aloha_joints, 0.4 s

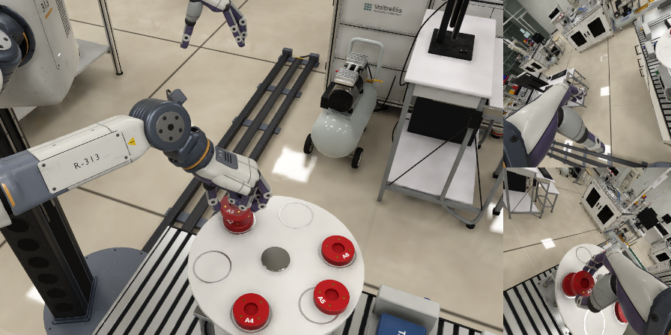R joints 49 90 -52 124 65 -58 41, 471 -388 1157, 0 0 -100, 100 0 0, 49, tips 15 13 124, 24 78 125, 6 77 125, -10 42 56, -22 42 51. L joints 111 13 -88 113 -105 94 -80, 449 -52 1288, 0 0 -100, -100 0 0, 96, tips 15 12 123, 21 -106 124, 4 -106 125, -13 -107 122, -28 -104 102. Torso joints 867. Base. Camera 451 -916 1746, 6 72 -69, 100 -9 0
[1.943, 0.225, -1.544, 1.978, -1.829, 1.644, -1.400, 1.00, 0.015, 0.012, 0.123, 0.021, -0.106, 0.124, 0.004, -0.106, 0.125, -0.013, -0.107, 0.122, -0.028, -0.104, 0.102, 0.864, 1.572, -0.914, 2.164, 1.135, -1.010, 0.720, 0.51, 0.015, 0.013, 0.124, 0.024, 0.078, 0.125, 0.006, 0.077, 0.125, -0.010, 0.042, 0.056, -0.022, 0.042, 0.051, 0.867, 0.000, 0.000, 0.000]

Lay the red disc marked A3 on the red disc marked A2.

[1.943, 0.226, -1.544, 1.978, -1.829, 1.643, -1.400, 1.00, 0.015, 0.012, 0.123, 0.021, -0.106, 0.124, 0.004, -0.106, 0.125, -0.013, -0.107, 0.122, -0.028, -0.104, 0.102, 0.851, 1.550, -0.925, 2.162, 1.098, -1.005, 0.742, 0.36, 0.016, 0.028, 0.122, 0.023, 0.070, 0.124, 0.006, 0.070, 0.123, -0.011, 0.042, 0.056, -0.022, 0.042, 0.051, 0.867, 0.000, 0.000, 0.000]
